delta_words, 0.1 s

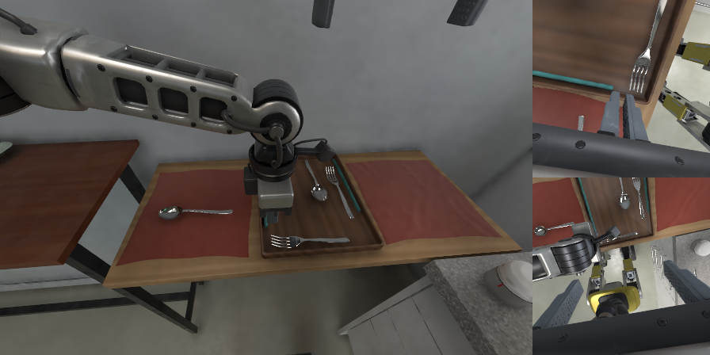R 104 15 205, 0 100 0, 100 0 9, 110. L 11 320 220, 1 100 0, 6 0 -100, 7. Base. Head -5 45. Camera 395, 0 71 71, 100 0 0

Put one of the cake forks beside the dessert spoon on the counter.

R right 0 L right 34 down 5 near 10 open 3 B500500500
